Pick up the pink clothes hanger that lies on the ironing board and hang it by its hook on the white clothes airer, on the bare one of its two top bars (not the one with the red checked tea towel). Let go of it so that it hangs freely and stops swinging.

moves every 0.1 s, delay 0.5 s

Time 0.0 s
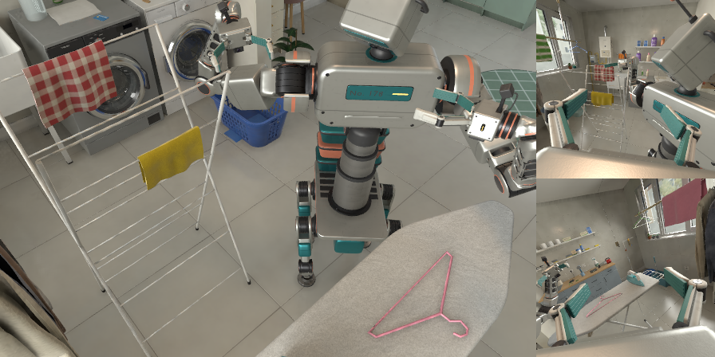C547 R482658513524507403404512477144e440731599 L597658466417507556556519581144e681725464

hold
R500497501e504497509 L500497501e504495501
R500491501e511488522 L500490501e511484503
R500482502e517476533 L500481502e516471505
R500473502e519465537 L501472502e518461506
R500467501e518457535 L501467500e516457505
R500467499e515458529 L500468498e512459504
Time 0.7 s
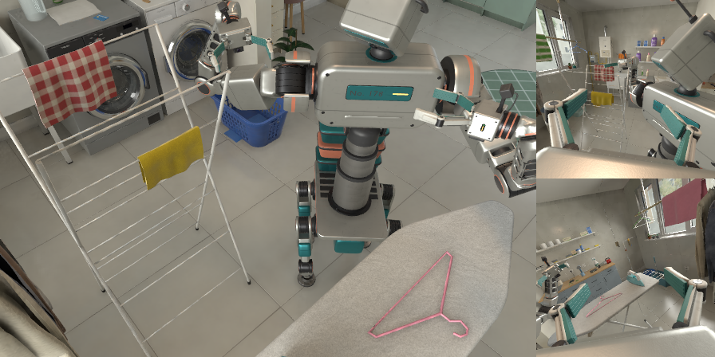C547 R482658513524507403404512477144e440731599 L597658466417507556556519581144e681725464

R500468498e513460523 L500470497e510462503
R500471498e513464519 L500472498e508466503
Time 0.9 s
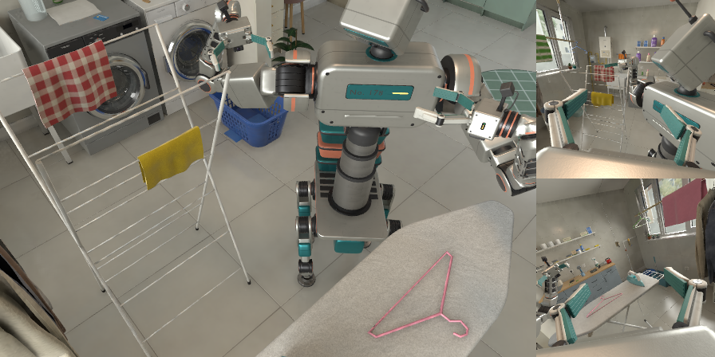C547 R482657513524507403404512477144e441729601 L597656466417507556556519581144e682723464

R500472499e514465519 L500472499e508467502
R500475499e515468518 L500476499e508470502
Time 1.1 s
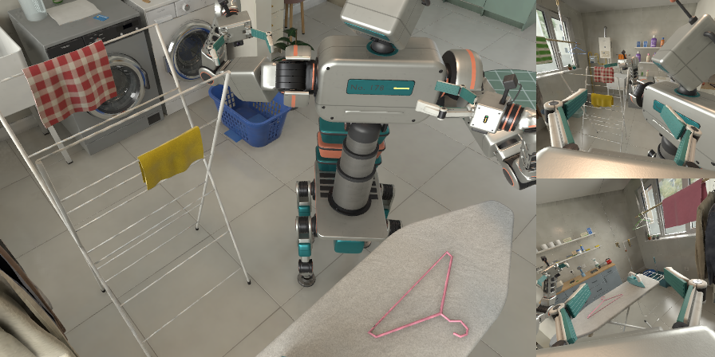C547 R482652513524507403404512477144e444724607 L597651467417507556556519581144e685717465

R500481499e517474518 L500482499e509475502
Re514483514 Le507485502
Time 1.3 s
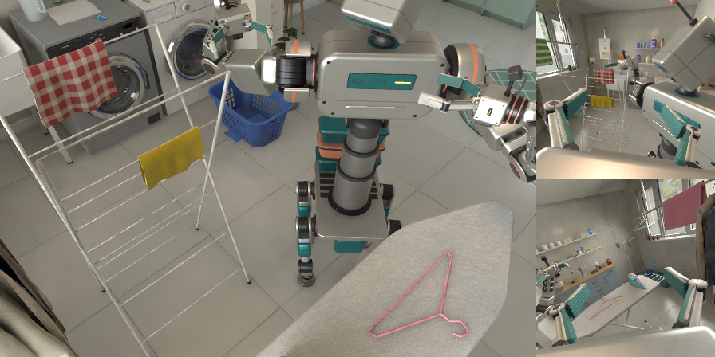C547 R482646513524507403404512477144e447717612 L597646467417507556556519581144e687710466

L500496500
hold
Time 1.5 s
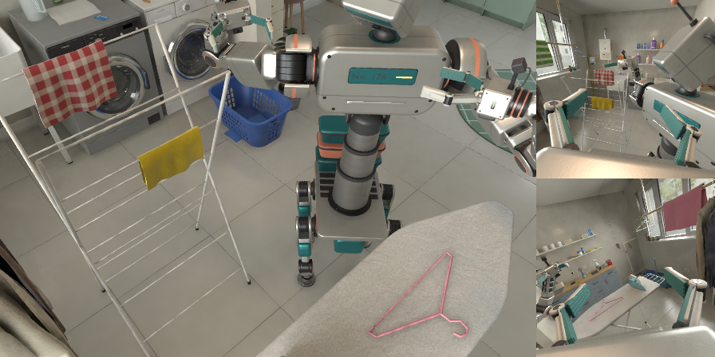C547 R482642513524507403404512477144e449710616 L597641466417507556556519581144e688704466

hold
hold
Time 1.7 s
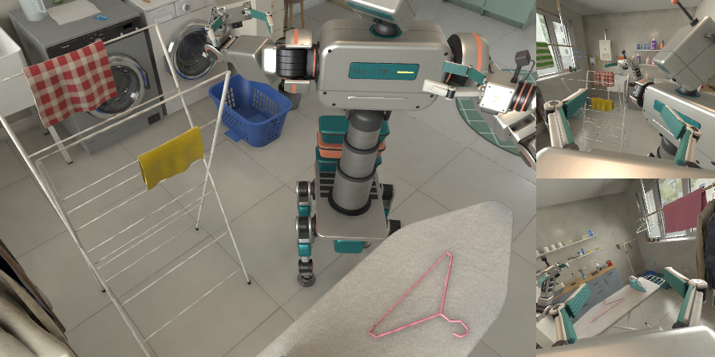C547 R482637513524507403404512477144e451705619 L597637466417507556556519581144e689699466

L500499500
L500500500500500500494
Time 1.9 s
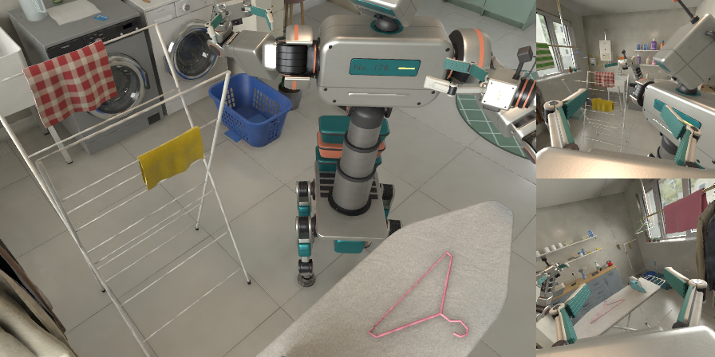C547 R482636513524507403404512477144e453701621 L597636466417507556556519581144e691696467

L499506496500498498500
L498515490501495495481
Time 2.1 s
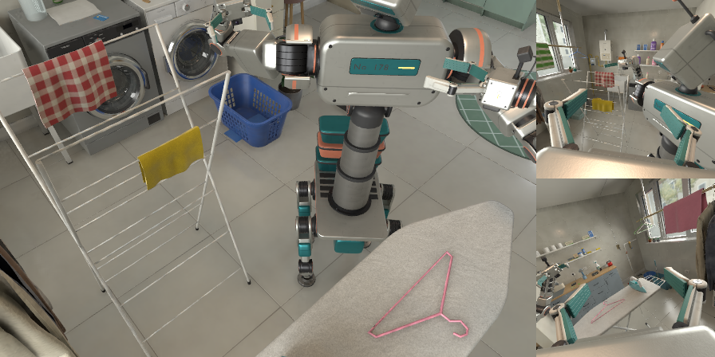C547 R482636512524507403404512477144e454701622 L597636466417507556556519581144e691696467

L497528482502491490500
L497539476503487486487
L498548471503484484500
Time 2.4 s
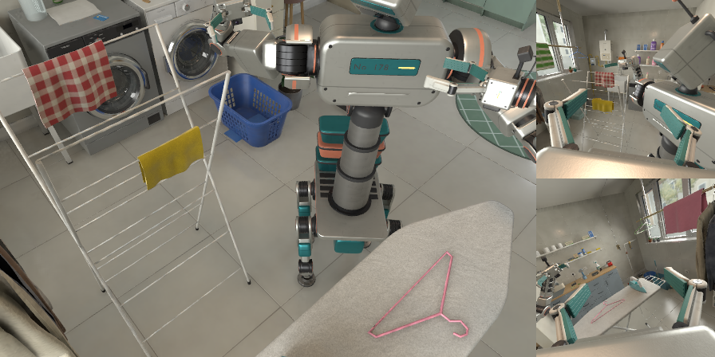C547 R482636513524507403404512477144e454701622 L597636466417507556556519581144e691695467

L500552469503483483487
L501554469503483482500
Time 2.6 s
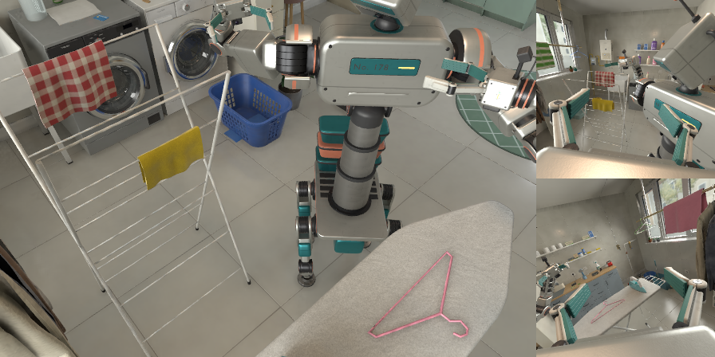C547 R482636512524507403404512477144e454701622 L597636466417508555555518581134e691695467

L502555469504483482486
L503556469504483482500
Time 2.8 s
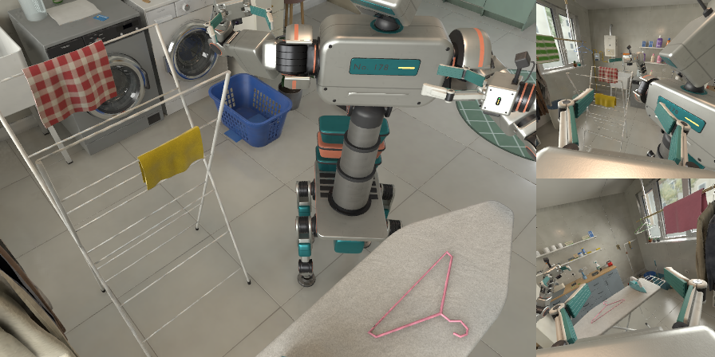C547 R482636513524507403404512477144e454701622 L596641463415512551552514584121e693696468

L504557469503482482487
L505558469503482482500
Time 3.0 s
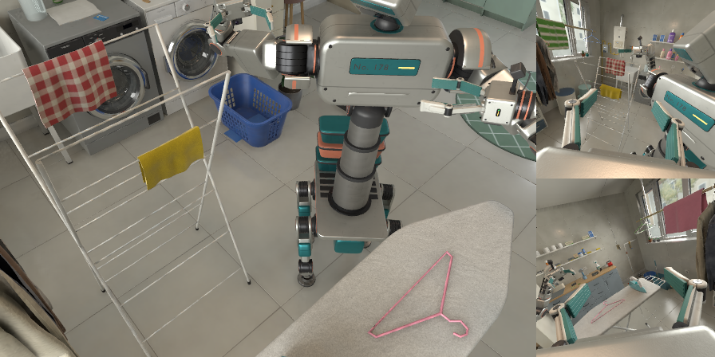C547 R482636512524507403404512477144e454701622 L596649458412518543545508589109e697696469

L505558470503482482487
L506558470503483482500
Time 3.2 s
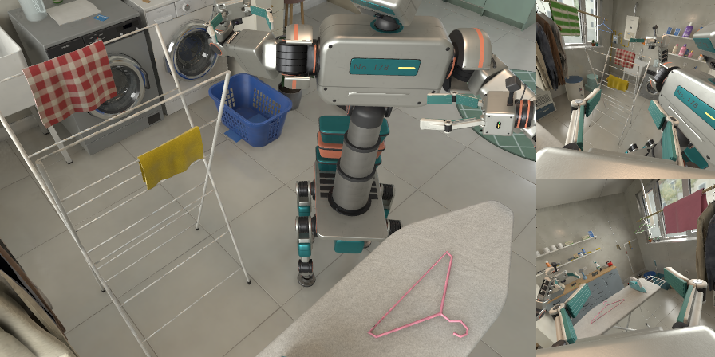C547 R482636513524507403404512477144e454701622 L596658453410526535537502593097e701697471

L507559470503483482487
L507559471502482482500
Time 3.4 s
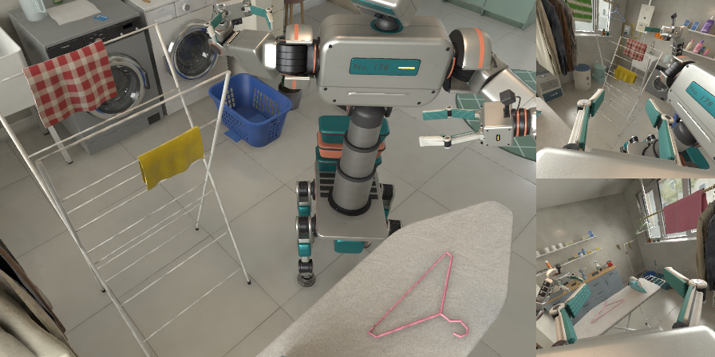C547 R482636512524507403404512477144e454701622 L597667448410534528528496596084e704697473

L507560471502482482488
L508560472502482482500
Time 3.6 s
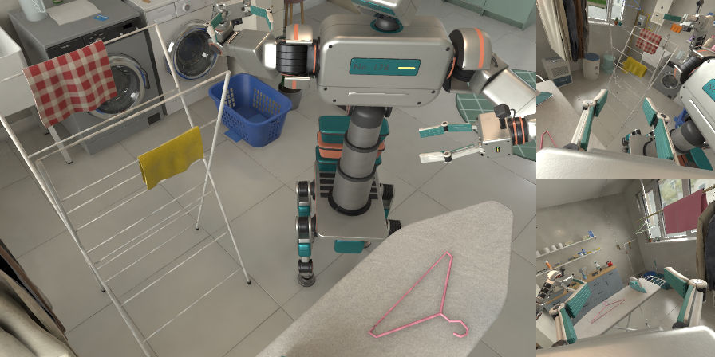C547 R482636513524507403404512477144e454701622 L597676443412543519518492598072e707697475

L508560472502482482500
L508560472502482482500
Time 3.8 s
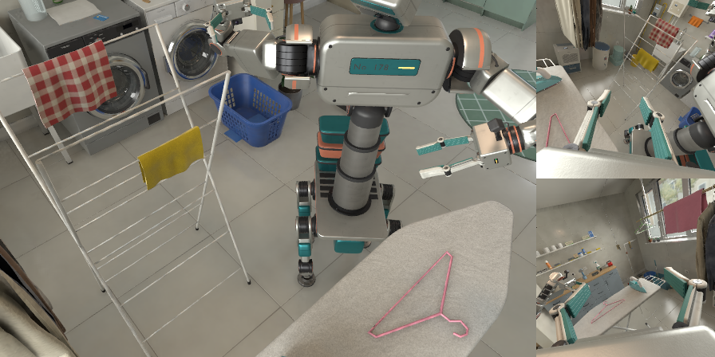C547 R482636513524507403404512477144e454701622 L598686438415551512508489599059e709697476

L508561473502482482500
L509561474501482483500e490505495
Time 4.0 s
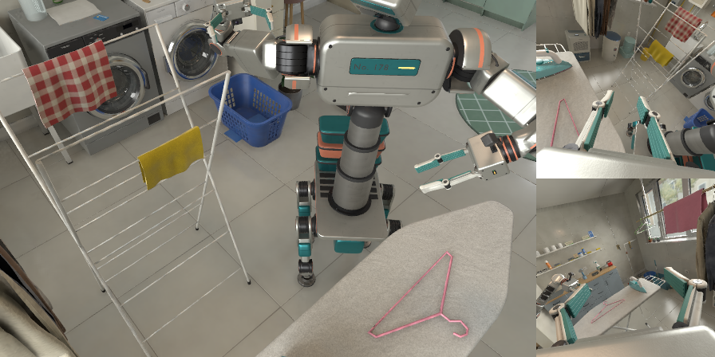C547 R482636512524507403404512477144e454701622 L599695433419559505497487599047e710696476

L509562475501481483500e487508494
L509563476501481483500
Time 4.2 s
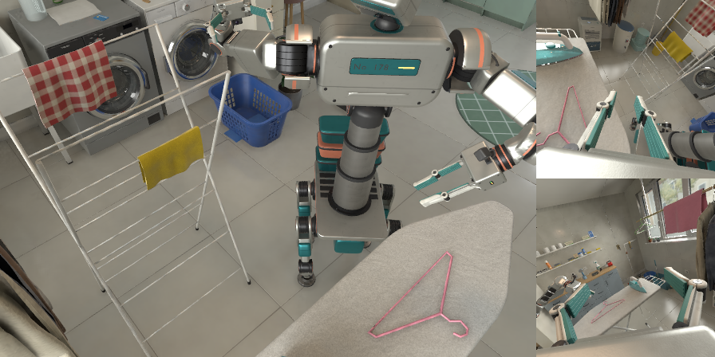C547 R482636513524507403404512477144e454701622 L601705429425566498486486598040e710696477

L509563477501481483500
L510564477502481483500
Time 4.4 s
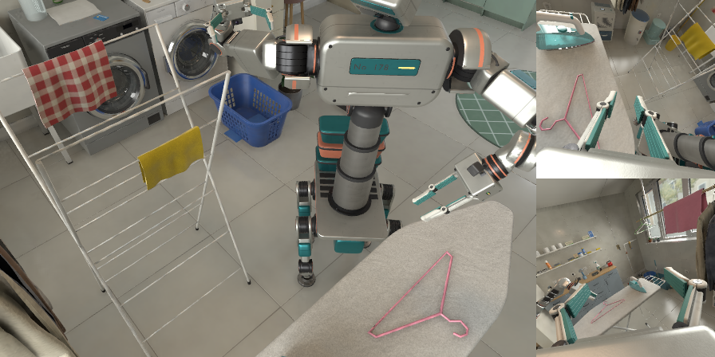C547 R482636512524507403404512477144e454701622 L602715424433574492475487596040e710696476

L510563479502481483500
L509555482501484485500
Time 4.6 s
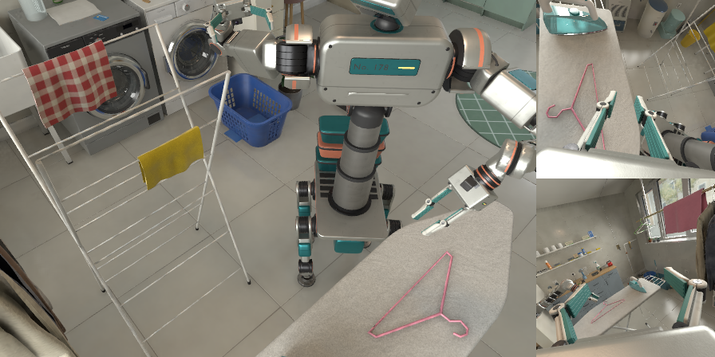C547 R482636512524507403404512477144e454701622 L603725420441580487464489593040e708697475

L507543486500487489500
L504527492500492493500
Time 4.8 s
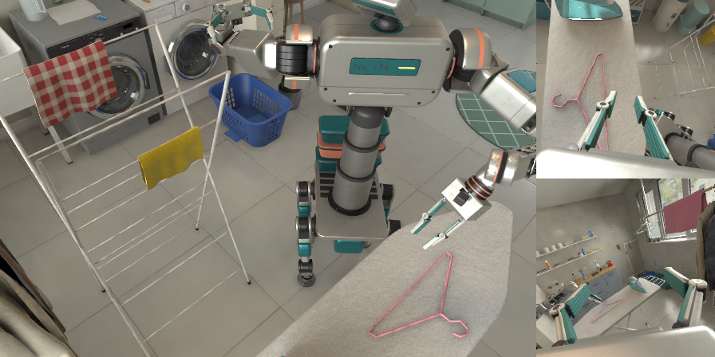C547 R482636513524507403404512477144e454701622 L605735416450585482454491588040e706698474

R500500501
hold
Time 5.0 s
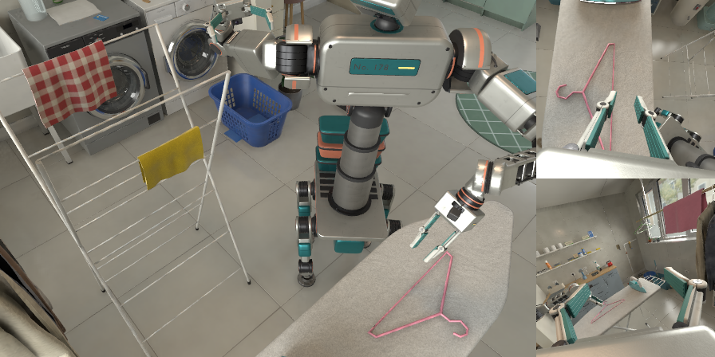C547 R482636513524507403404512477144e454701622 L606746412460589479444495583040e703699473

hold
hold
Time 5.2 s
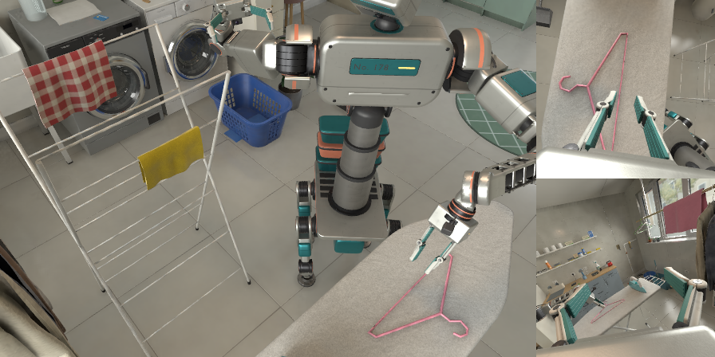C547 R482636512524507403404512477144e454701622 L608755410470592477437499577040e699701471

L495518494500499499483
L490534489499498499500
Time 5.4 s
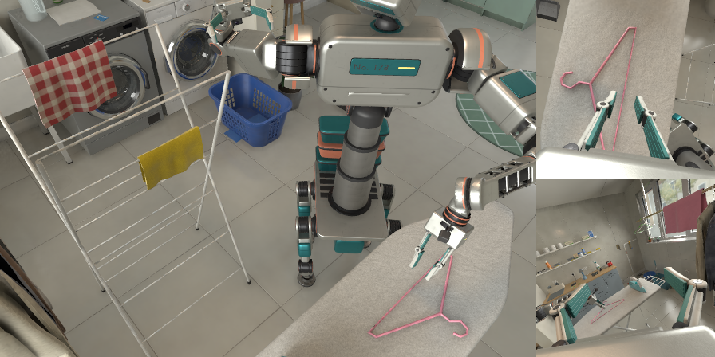C547 R482636512524507403404512477144e454701622 L608759408474594476433501574040e696702470

L487544487
L488541488
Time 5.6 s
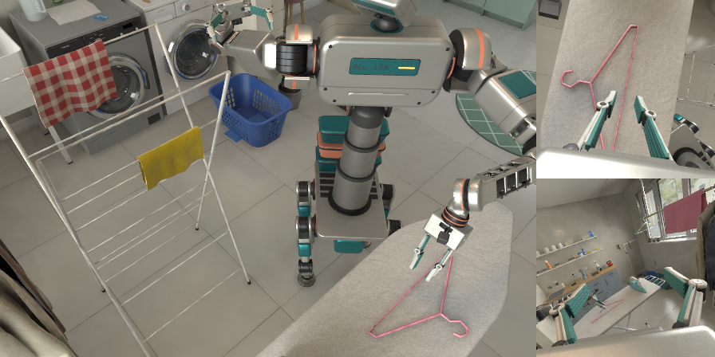C547 R482636513524507403404512477144e454701622 L608760408475594475433502574040e696702470

L491532491
L494523494
L496516496
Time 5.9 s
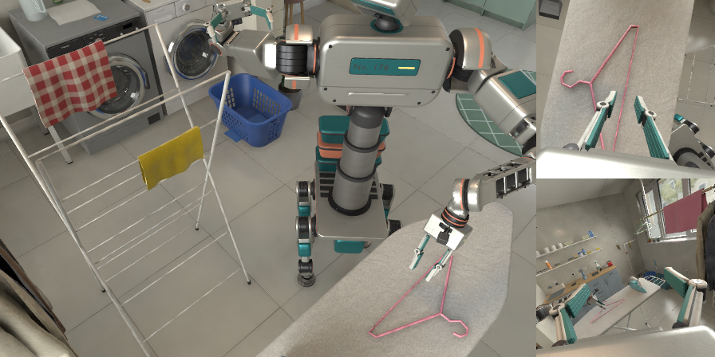C547 R482636513524507403404512477144e454701622 L608761408475594475432502574038e695702470

L498511497
hold
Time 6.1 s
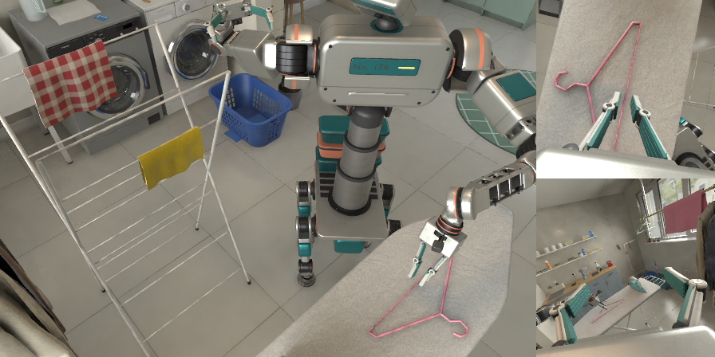C547 R482636513524507403404512477144e454701622 L606768405477594475432502573023e691706469

L499504499500500500477
hold
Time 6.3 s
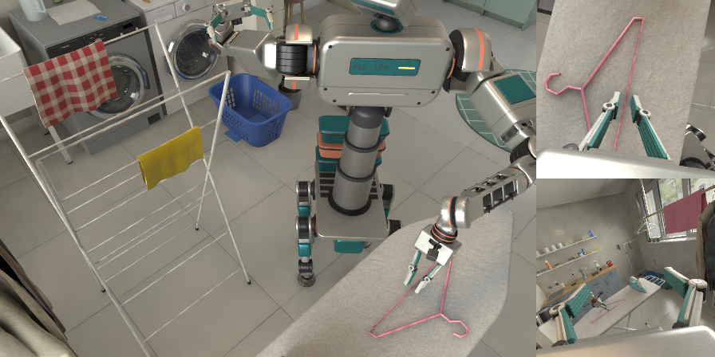C547 R482636513524507403404512477144e454701622 L605774404477594475431503573023e688709469

hold
hold
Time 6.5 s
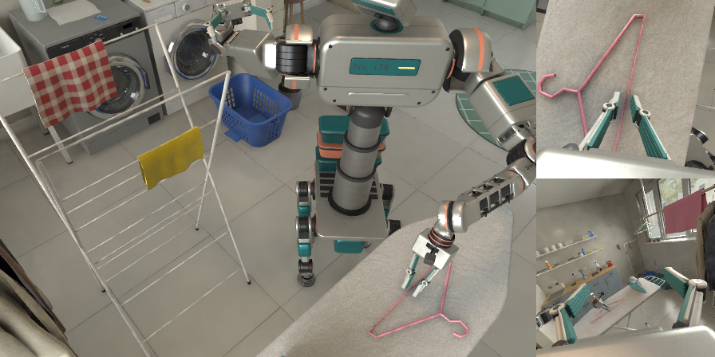C547 R482636513524507403404512477144e454701622 L604777403477594475431503573023e687710469

hold
hold
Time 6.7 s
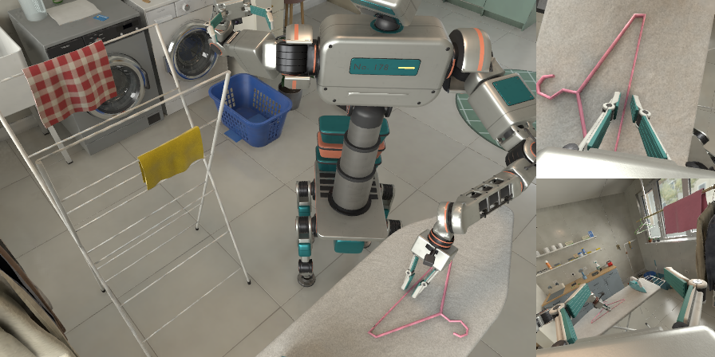C547 R482636513524507403404512477144e454701622 L604777403477594474431503573023e687711469

L501502499
L501498499
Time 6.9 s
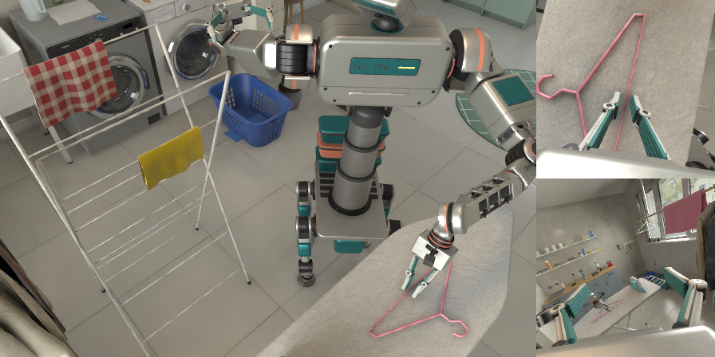C547 R482636513524507403404512477144e454701622 L603777403476594475432502573018e686711469

L501491499
L501478500
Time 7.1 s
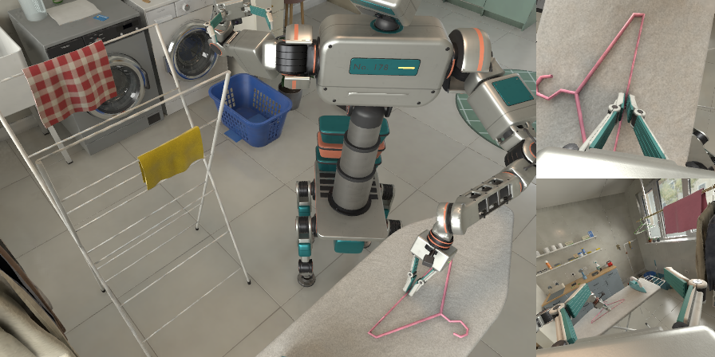C547 R482636513524507403404512477144e454701622 L603778403476594475431502573006e686711469

L500466501
L500461501
L500464500
L500475500
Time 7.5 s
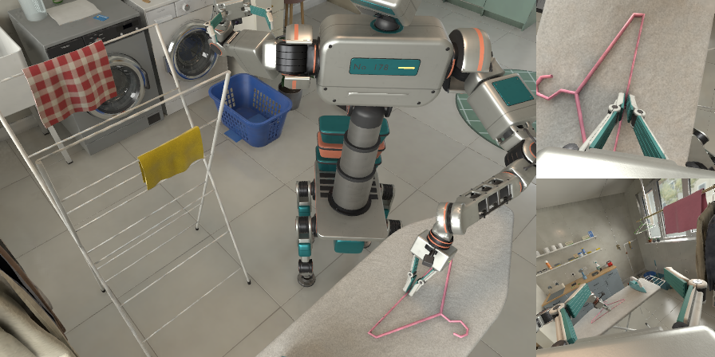C547 R482636513524507403404512477144e454701622 L603778403476594475431502573006e686711469

L500486500
hold
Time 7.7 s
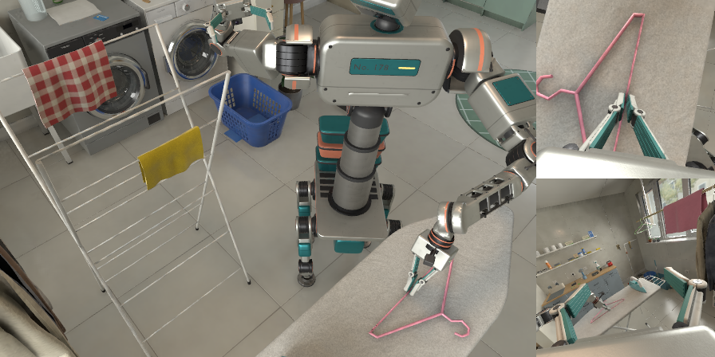C547 R482636512524507403404512477144e454701622 L604776403477594475431503573006e687710469

hold
hold
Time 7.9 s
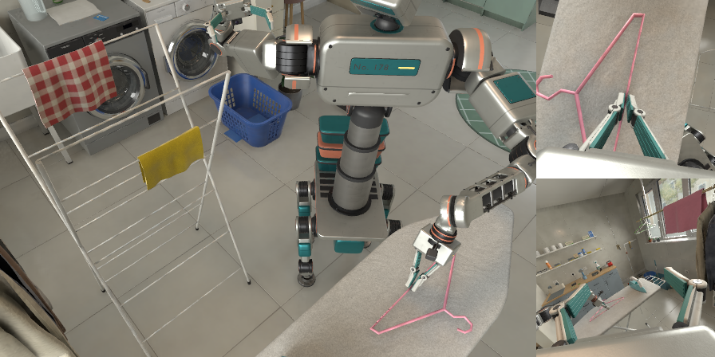C547 R482636513524507403404512477144e454701622 L603769403477594474431503573006e688706468

hold
R502498490503499501495 L495497503499504500500
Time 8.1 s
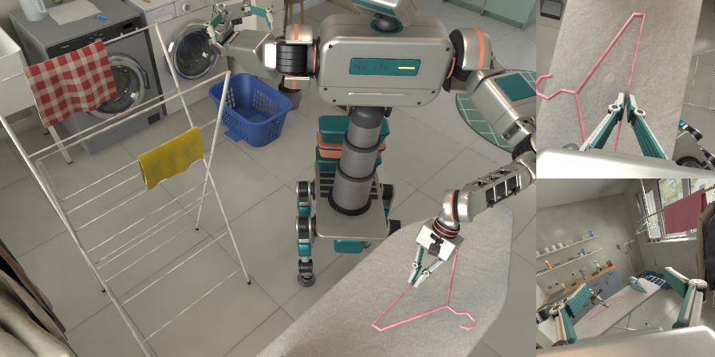C547 R482636513524507403404512477144e454701622 L603764403477594474431503573006e688703468

R504496480506498503485 L490493507497508499500
R508495467511497505500 L482487512495514497500
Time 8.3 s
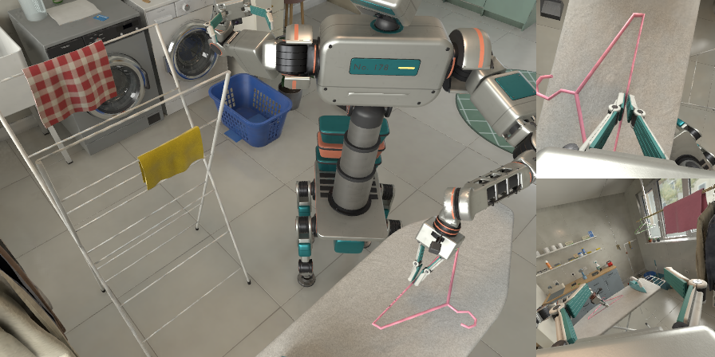C547 R482636513524507403404512477144e454701622 L603763403477594475431503573006e688703467

R509495460513497506475 L476483517493519496500
R510497458514496506500 L472480520492522496500
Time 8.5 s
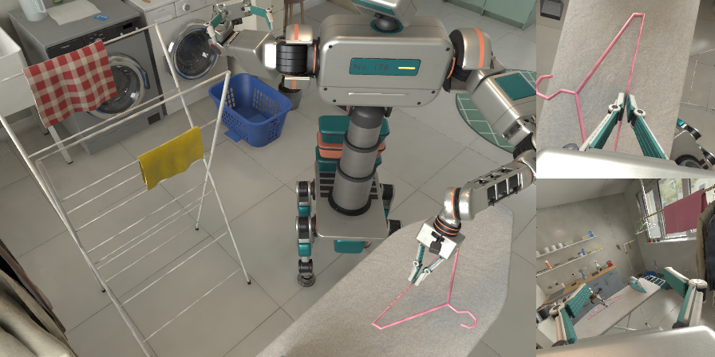C547 R482636513524507403404512477144e454701622 L603763403477594475431503573006e688702467

R510500460513496506490 L471479522492523496500
R510504464512496506500 L470478523492524496500e490488495
